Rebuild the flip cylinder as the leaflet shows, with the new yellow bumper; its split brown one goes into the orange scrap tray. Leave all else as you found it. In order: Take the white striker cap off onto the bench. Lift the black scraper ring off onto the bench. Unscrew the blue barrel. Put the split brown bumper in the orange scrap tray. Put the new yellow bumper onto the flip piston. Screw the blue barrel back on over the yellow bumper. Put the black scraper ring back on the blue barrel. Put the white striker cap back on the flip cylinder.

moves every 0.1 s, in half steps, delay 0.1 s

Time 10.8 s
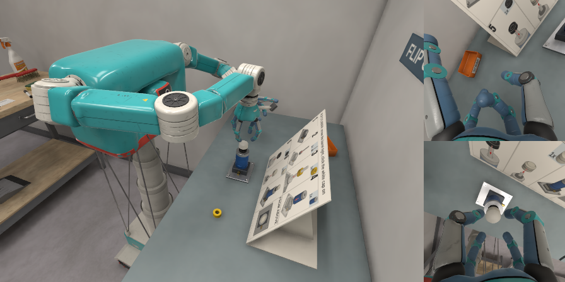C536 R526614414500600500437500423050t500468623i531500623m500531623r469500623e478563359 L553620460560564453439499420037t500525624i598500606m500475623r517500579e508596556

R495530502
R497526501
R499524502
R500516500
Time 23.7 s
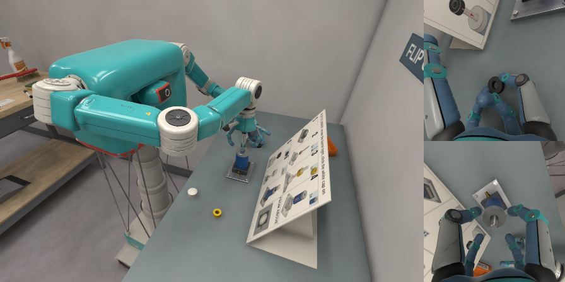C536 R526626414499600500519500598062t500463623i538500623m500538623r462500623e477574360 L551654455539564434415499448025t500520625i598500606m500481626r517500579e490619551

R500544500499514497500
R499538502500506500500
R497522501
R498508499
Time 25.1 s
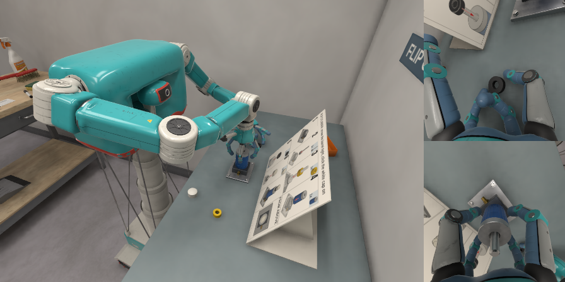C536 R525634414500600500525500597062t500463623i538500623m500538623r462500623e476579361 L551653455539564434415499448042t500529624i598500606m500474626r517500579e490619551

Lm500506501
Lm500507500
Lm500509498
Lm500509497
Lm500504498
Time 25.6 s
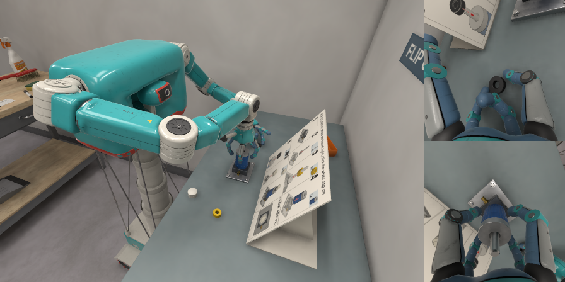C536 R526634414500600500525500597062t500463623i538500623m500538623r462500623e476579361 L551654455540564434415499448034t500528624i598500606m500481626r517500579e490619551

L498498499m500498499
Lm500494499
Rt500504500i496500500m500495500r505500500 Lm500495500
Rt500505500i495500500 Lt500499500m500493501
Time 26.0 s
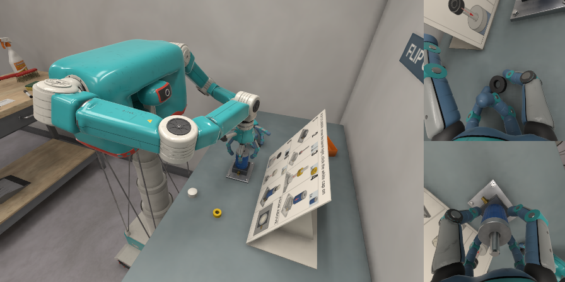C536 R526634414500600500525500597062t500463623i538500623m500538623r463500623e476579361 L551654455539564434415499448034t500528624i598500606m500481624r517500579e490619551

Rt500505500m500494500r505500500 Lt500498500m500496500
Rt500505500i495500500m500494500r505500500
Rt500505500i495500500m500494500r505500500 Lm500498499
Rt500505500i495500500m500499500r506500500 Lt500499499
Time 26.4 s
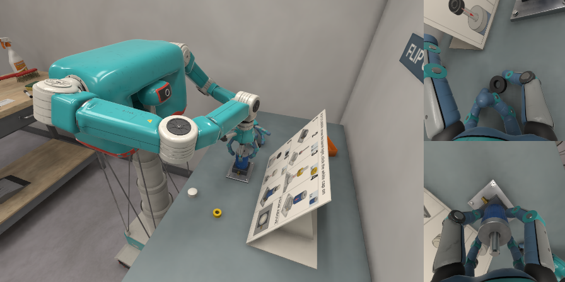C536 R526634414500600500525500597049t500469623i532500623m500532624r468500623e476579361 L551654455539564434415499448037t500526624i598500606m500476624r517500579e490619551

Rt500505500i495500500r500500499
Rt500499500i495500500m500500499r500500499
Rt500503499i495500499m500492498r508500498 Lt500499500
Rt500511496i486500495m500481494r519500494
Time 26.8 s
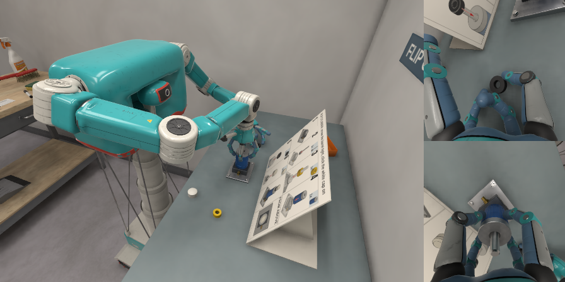C536 R526634414500600500525500597047t500471623i528500623m500532623r468500623e476579361 L551654455539564434415499448037t500525623i598500606m500475624r517500579e490619551

Rt500518493i477500490m500473489r528500489
Rt500519492i475500488m500472488r529500488
R497496501500492500500 L497496501
R497496501500454500500 L494486508
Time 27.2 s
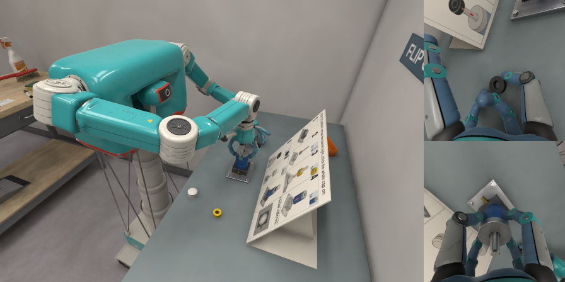C536 R526634414500600500523500597043t500473623i527500623m500530623r470500623e476579361 L551654455539564434415499448036t500525623i598500606m500475624r517500579e490619551

R499496502500412500500 L489476515
R497496501500392500500 L487470520
R497496501500388500500 L486466522e490484522
R497496501498388499500 L483462523e490482524
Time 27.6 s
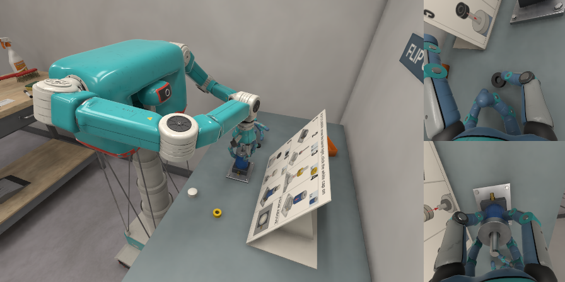C536 R526634414500600500453500588043t500473623i527500623m500530623r470500623e477576360 L549648459539564434415499448036t500525623i598500606m500475624r517500579e489616555

R497496503498386499500 L483458523e491478526
R497496503497386501500 L484464521
R495496502499388502500 L486470518
R495496502499388502500 L491480511
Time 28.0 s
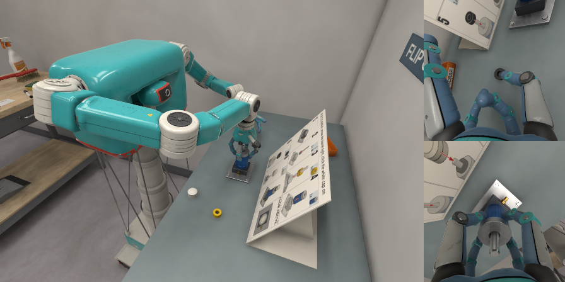C536 R526634414500600500403500523043t500473623i527500623m500530623r470500623e477574360 L546641464539564434415499448036t500525623i598500606m500475624r517500579e487611560

R495496502498388499500 L496490505
R493496501498386499500
R494496499497388501500
R494496499497388501500
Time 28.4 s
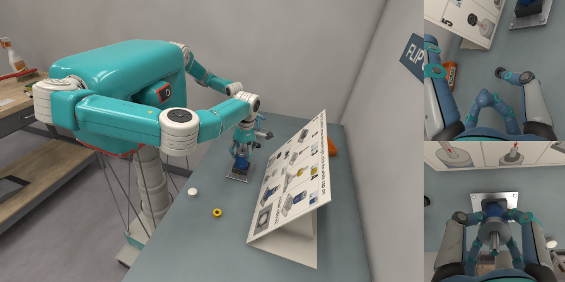C536 R526634415500600500418500443043t500473623i527500623m500529623r471500623e478572360 L546640464539564434415499448036t500525623i598500606m500475624r517500579e487611561

R494496499499390502500
R494496498499388502500e499500497
R494496498498388499500
R494496498498388499500
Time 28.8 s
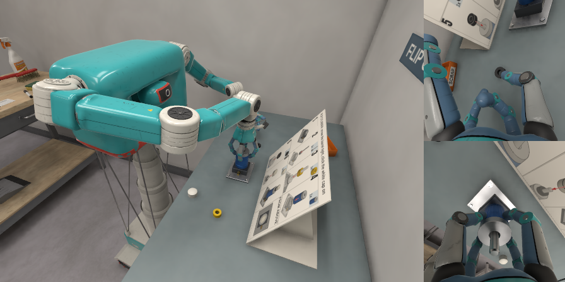C536 R526634415500600500487500401043t500473623i528500623m500530623r471500623e478571360 L546640464539564434415499448036t500525623i598500606m500475624r517500579e487611561

R495496496498388499500
R495496496498390499500
R495496496498390499500
R497494497498390499500
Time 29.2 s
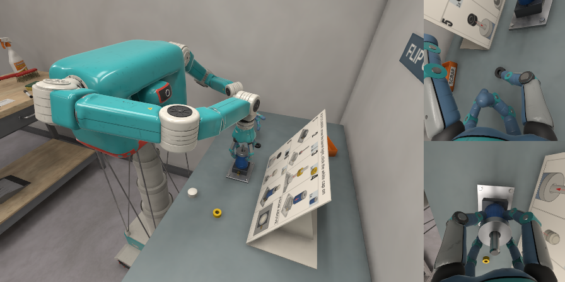C536 R526634415500600500565500424043t500473623i528500623m500530623r471500623e478570360 L546640464539564434415499448036t500525623i598500606m500475624r517500579e487611561

R497494497498390499500
R497496497498390499500
R499496497498388499500
R499494497498390499500
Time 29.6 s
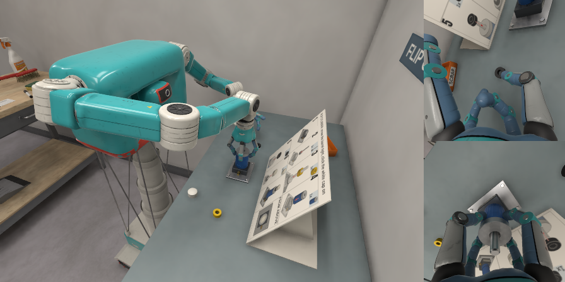C536 R525634415500600500600500497043t500473623i528500623m500530623r471500623e478569360 L546640464539564434415499448036t500525623i598500606m500475624r517500579e487611561

R499494497498394499500
R501496498500434500500
R501496498500476500500
hold
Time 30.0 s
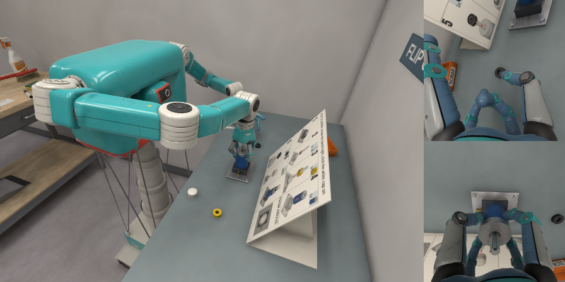C536 R525634414500600500589500546043t500473623i528500623m500530623r471500623e478568360 L546640464539564434415499448036t500525623i598500606m500475624r517500579e487611561

hold
Rt500509496i486500495m499486495r514500495
R500496500500504500500t500501500i499500500m500499500r501500500
Rt500499500i501500500m500501500r499500500
R500496500500510500500t500498500i502500500m500502500r498500500
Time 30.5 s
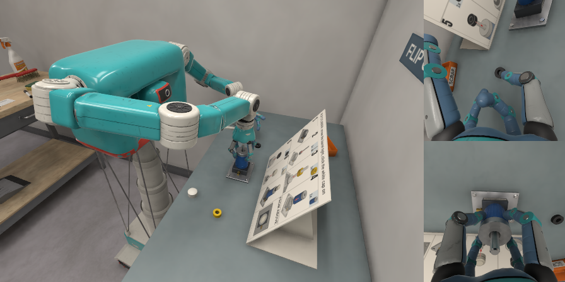C536 R525634414500600500589500545047t500472623i529500623m500532624r469500624e478568361 L546640464539564434415499448036t500525623i598500606m500475624r517500579e487611561

R500496500501548498500t500497500i503500500m500503500r497500500
R500496500501590498500t500494500i505500500m500505500r495500500e500508500
R500498500500608500500t500494500i505500500m500503500r496500500
R497500501502610501500t500497500i503500500r498500500
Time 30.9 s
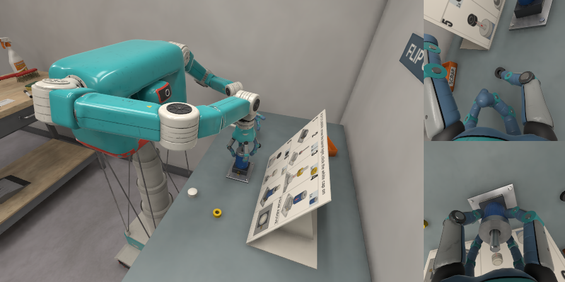C536 R526634414500600500600500491057t500466623i534500623m500535624r465500624e478569361 L546640464539564434415499448036t500525623i598500606m500475624r517500579e487611561

R497498501503610499500
R498496499501610498500
R500498500500610500500
R499498502502612501500
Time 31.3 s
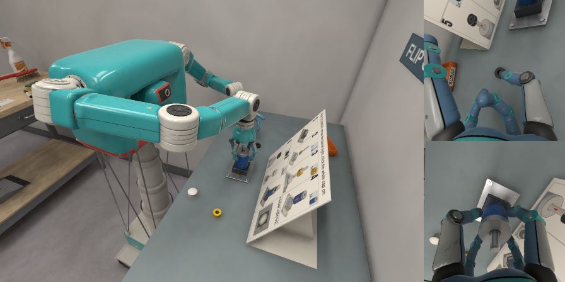C536 R526634414500600500560500420058t500465623i535500623m500536624r465500624e478569360 L546640464539564434415499448036t500525623i598500606m500475624r517500579e487611561

R497498501502612501500
R498496499500612500500
R500498500500612500500e496512498
R499498502501612498500
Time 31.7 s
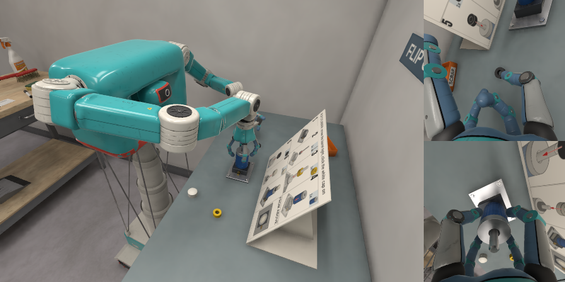C536 R526634414500600500481500402058t500465623i535500623m500536624r465500624e478571360 L546640464539564434415499448036t500525623i598500606m500475624r517500579e487611561

R497498501501610498500
R500496500500612500500
R500498500500612500500
R499498502500612500500
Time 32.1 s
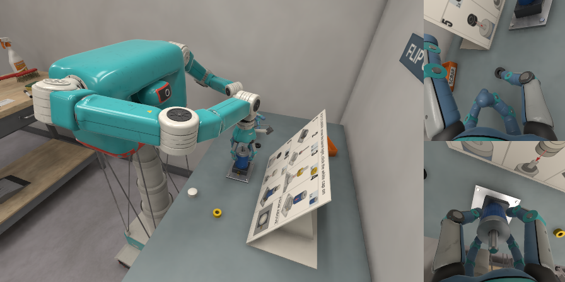C536 R526634414500600500414500449058t500465623i535500623m500536624r465500624e478572360 L546640464539564434415499448036t500525623i598500606m500475624r517500579e487611561

R497498501503610499500
R497498501501610498500
R498498499500610500500
R499498502502610501500e498514504
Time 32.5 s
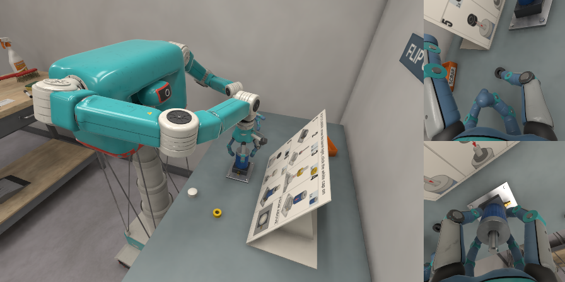C536 R526634414500600500404500529058t500465623i535500623m500536624r465500624e477573360 L546640464539564434415499448036t500525623i598500606m500475624r517500579e487611561

R499498502500612500500
R498498499500612500500
R500496500501610498500
R500496500500610500500
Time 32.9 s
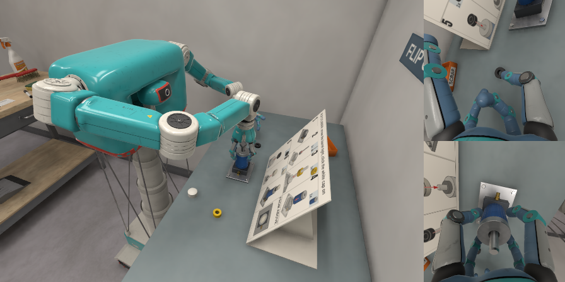C536 R526634414500600500458500591058t500465623i535500623m500536624r465500624e477576361 L546640464539564434415499448036t500525623i598500606m500475624r517500579e487610561

R497498501500610500500
R497498501501604498500
R500498500501564498500
R500498500500524500500
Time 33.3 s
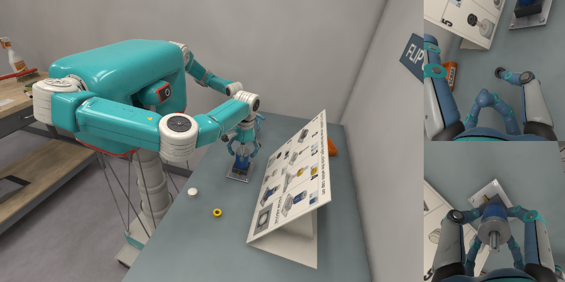C536 R526634414501600500525500597058t500465623i535500623m500536624r465500624e477577361 L546640464539564434415499448036t500525623i598500606m500475624r517500579e487610561

hold
hold
R498498499500498500500t500505500i495500500m500495500r505500500
Rm500494500r506500500
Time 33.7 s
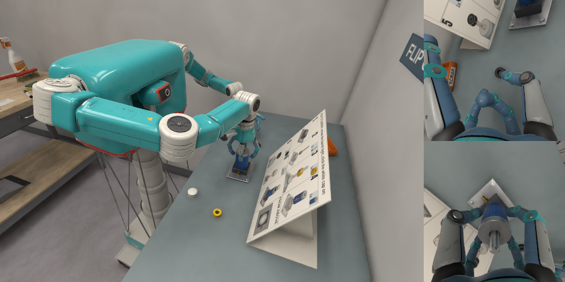C536 R526634414500600500527500596056t500466623i534500623m500535624r465500624e477577361 L546640464539564434415499448036t500525623i598500606m500475624r517500579e487610561

R498498499500498500500t500505500i495500500m500494500r506500500
R497496501500490500500t500505500i495500500m500494500r506500500
R497496501500452500500t500505500i494500500m500499500r506500500
R500498500500410500500t500502499i496500499m500495498r505500498
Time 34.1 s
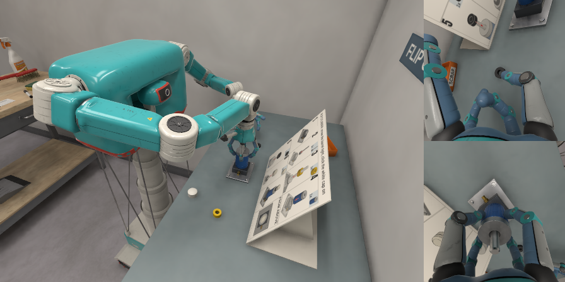C536 R526634414500600500511500599047t500471624i530500624m500531624r470500624e477577361 L546640464539564434415499448036t500525623i598500606m500475624r517500579e487610561

R500498500500392500500t500507497i490500496m500487495r512500495
R499496502499390502500t500511495i483500493m500480492r519500492e501498503
R497496501497388501500t500513495i481500492m500479492r520500492
R497496501498388499500
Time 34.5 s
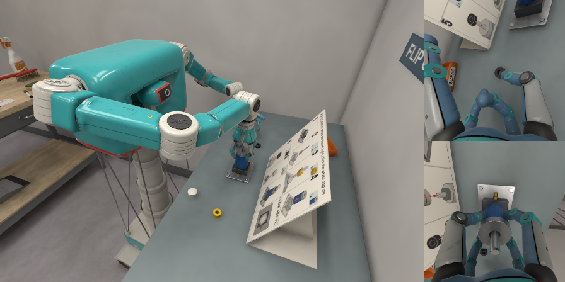C536 R526634414500600500435500576044t500472623i528500623m500529623r471500623e477576361 L546640464539564434415499448036t500525623i598500606m500475624r517500579e487611561

R497494501500388500500i482500493
R497494501500388500500
R498496499500388500500m500481493
R498494499498390499500
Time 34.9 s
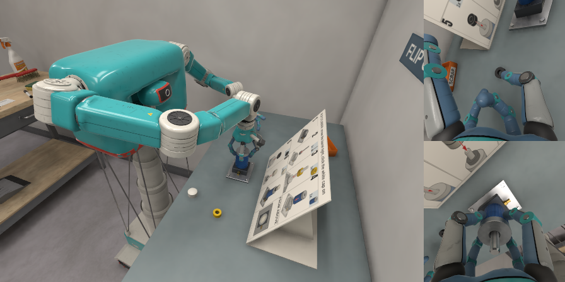C536 R526634415500600500400500502044t500472623i528500623m500529623r471500623e477573360 L546640464539564434415499448036t500525623i598500606m500475624r517500579e487611561

R498494499498390499500
R498494499500388500500
R498494499500388500500
R498494499498388499500
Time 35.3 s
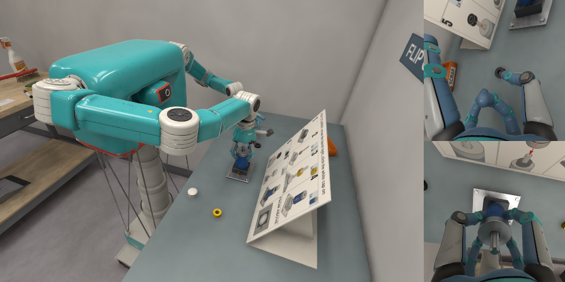C536 R526634415500600501424500435044t500472623i528500623m500529623r471500623e478572360 L546640464539564434415499448036t500525623i598500606m500475624r517500579e487611561

R498494499498390499500
R498494499498390499500
R498494499498388499500
R499494497498388499500
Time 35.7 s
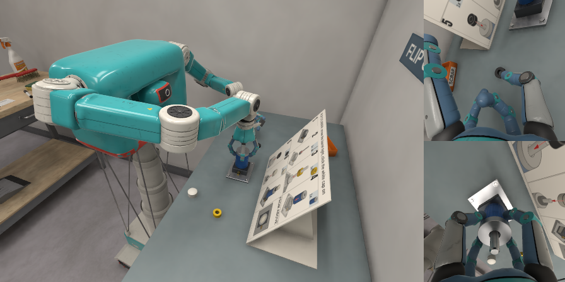C536 R526634415500600500508500400044t500472623i528500623m500529623r471500623e478570361 L546640464539564434415499448036t500525623i598500606m500475624r517500579e487611561

R499494497498388499500
R499494497498388499500
R501494498498388499500e500502500
R501494498498390499500
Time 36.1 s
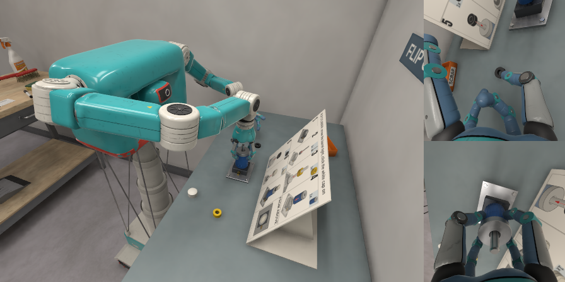C536 R526634415500600500580500440044t500472623i529500623m500529623r471500623e478569360 L546640464539564434415499448036t500525623i598500606m500475624r517500579e487611561

R501494498498390499500
R500494500498388499500
R500494500500390500500
R500494500500396500500
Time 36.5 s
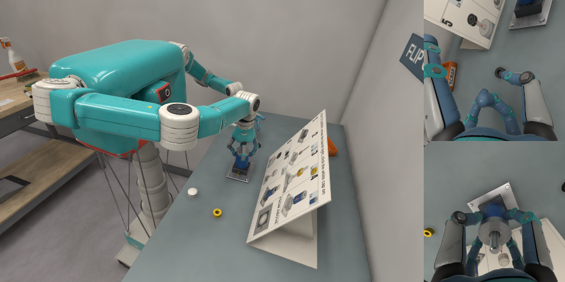C536 R526634414500600500598500519044t500472623i529500623m500529623r471500623e478569360 L546640464539564434415499448036t500525623i598500606m500475624r517500579e487611561

R500494500498436499500
R500494500498478499500
hold
hold
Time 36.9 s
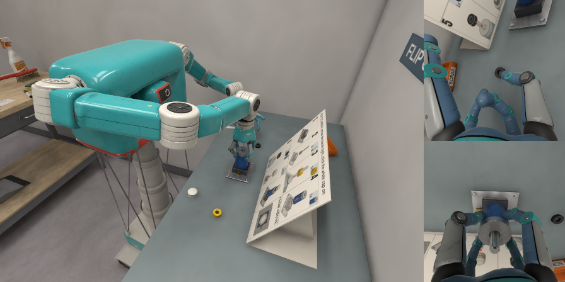C536 R526634414500600500589501546044t500472623i529500623m500529623r471500623e478568361 L546640464539564434415499448036t500525623i598500606m500475624r517500579e487611561

Rt500510497i486500495m499485495r515500495
Rt500503499i495500499m500495499r505500499
R500494500501502498500t500499500i501500500m500501500r499500500
R500496500501510498500t500498500i502500500m500502500r498500500
R500496500500548500500t500497500i503500500m500503500r497500500
R499498502502590501500t500497500i503500500m500504500r496500500
R499498502502608501500t500496500i504500500r496500500
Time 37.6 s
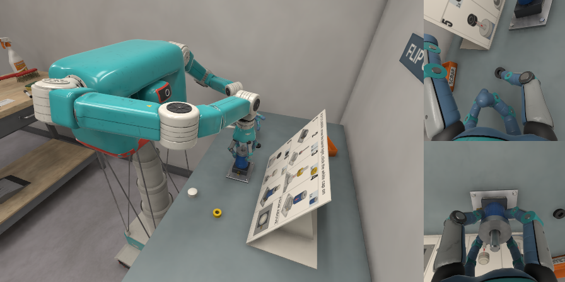C536 R526633414500600500598500521051t500468623i532500623m500532623r469500623e478568361 L546640464539564434415499448036t500525623i598500606m500475624r517500579e487611561

R497498501500610500500i503500500
R497498501500610500500
R497498501501612498500r499500500e500510500
R498498499503610499500
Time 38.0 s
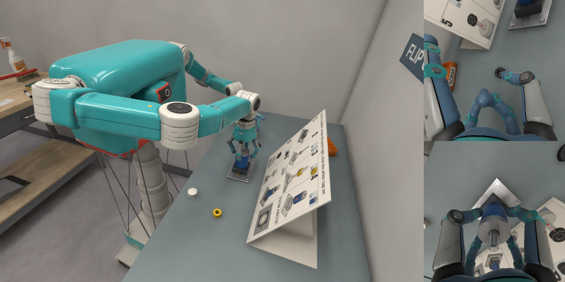C536 R526633414500600500582500443056t500465623i535500623m500535623r465500623e478569361 L546640464539564434415499448036t500525623i598500606m500475624r517500579e487611561

R498498499502612501500
R498498499500612500500
R499498502500612500500
R499498502501610498500
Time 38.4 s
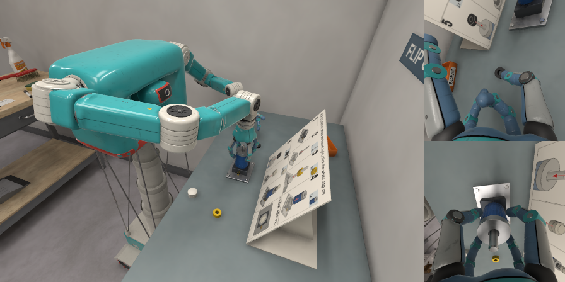C536 R526634414500600500512500401057t500465623i536500623m500535623r465500623e478570361 L546640464539564434415499448036t500525623i598500606m500475624r517500579e487611561

R497498501501610498500
R498498499500612500500
R498496499502612501500
R499498502501610498500e498512499
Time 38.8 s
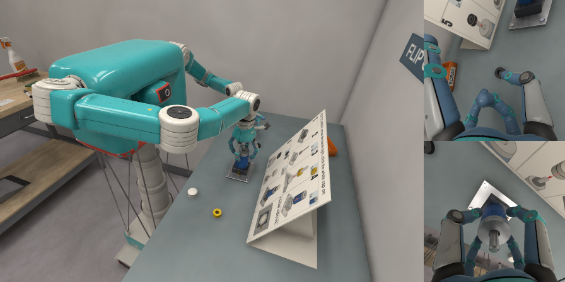C536 R526634414500600500434500425057t500465623i536500623m500535623r465500623e478571360 L546640464539564434415499448036t500525623i598500606m500475624r517500579e487611561

R500498500500610500500
R497496501502610501500
R497496501500610500500
R498498499500612500500
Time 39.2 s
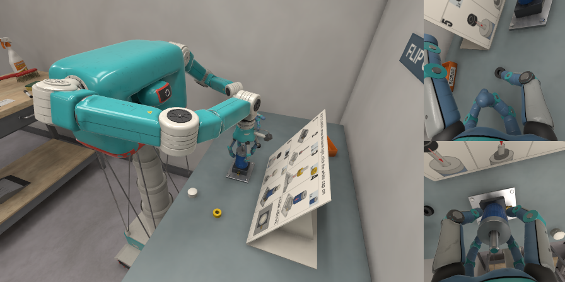C536 R526633414500600500400500498057t500465623i536500623m500535623r465500623e477573360 L546640464539564434415499448036t500525623i598500606m500475624r517500579e487611561

R500498500501612498500
R499498502501612498500
R497498501500612500500
R497498501500610500500e497516503
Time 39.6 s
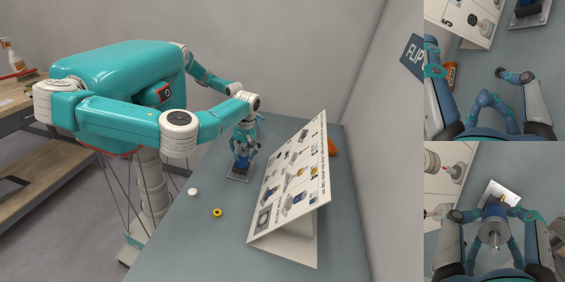C536 R526634414500600500432500573057t500465623i536500623m500535623r465500623e477574360 L546640464539564434415499448036t500525623i598500606m500475624r517500579e487611561

R500498500502610501500
R500498500502612501500
R500498500500604500500
R497498501500566500500
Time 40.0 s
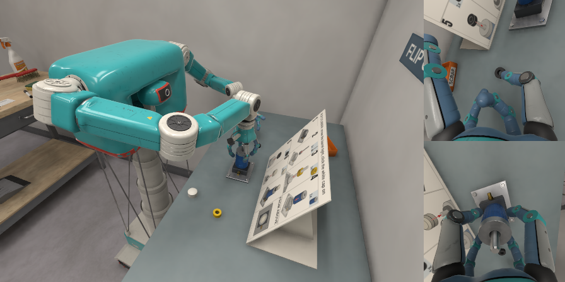C536 R526633414500600500508500600057t500465623i536500623m500535623r465500623e477577361 L546640464539564434415499448036t500525623i598500606m500475624r517500579e487611561

hold
hold
hold
Rt500504500i495500500m500495500r505500500
Rt500505500m500494500r506500500
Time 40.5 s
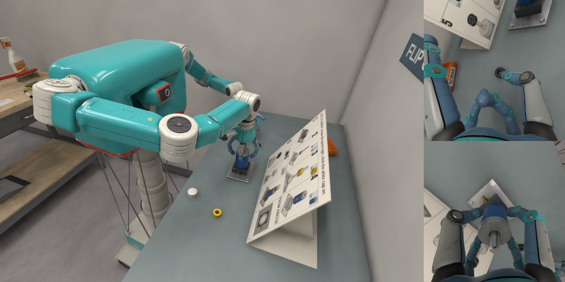C536 R526634415500600500526500596056t500465623i536500623m500535623r465500623e477577361 L546640464539564434415499448036t500525623i598500606m500475624r517500579e487611561

R500496500498498499500t500505500i494500500
R500496500498490499500t500505500i494500500m500494500r506500500
R498498499500452500500t500505500i494500500m500499500r506500500
R498498499500412500500t500502499i496500498m500495498r504500498
